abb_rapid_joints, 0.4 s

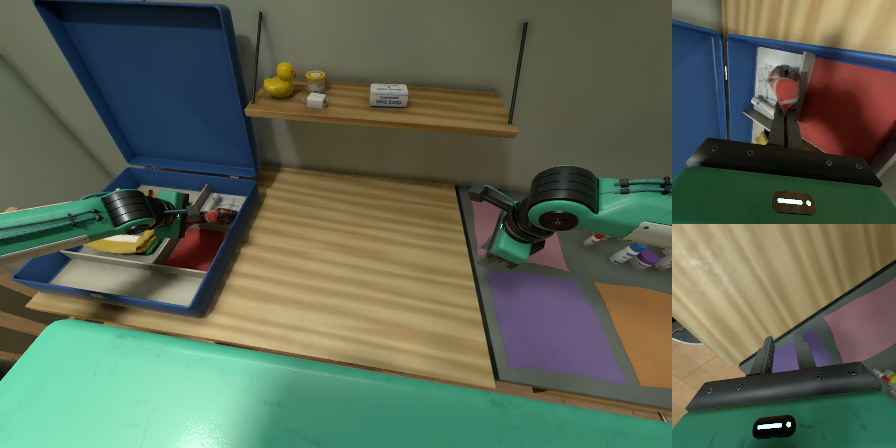R joints 106 62 -114 133 79 -75 3, 455 -264 191, 18 0 -98, 91 -38 16, 30. L joints 91 89 -116 122 43 -41 -35, 516 468 112, 62 0 -79, -79 0 -62, 2. Torso joints 644. Base. Head 9 52. Camera 128 12 649, 61 9 -78, 15 -99 0
T_ROB_R: MoveAbsJ [106.2,62.3,-113.5,132.7,79.4,-74.8,3.5], vmax, fine, tool0;
T_ROB_R: g_MoveTo 29.5;
T_ROB_L: MoveAbsJ [90.8,89.2,-116.1,121.8,43.1,-40.6,-34.6], vmax, fine, tool0;
T_ROB_L: g_MoveTo 2.3;
Set_torso [644.4];
Set_base [0.0,0.0,0.0];
Set_head [8.7,51.5];

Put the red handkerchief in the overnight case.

T_ROB_L: MoveAbsJ [87.7,91.9,-117.6,124.1,37.4,-38.7,-31.4], vmax, fine, tool0;
T_ROB_L: g_MoveTo 0.0;
Set_head [8.5,51.5];
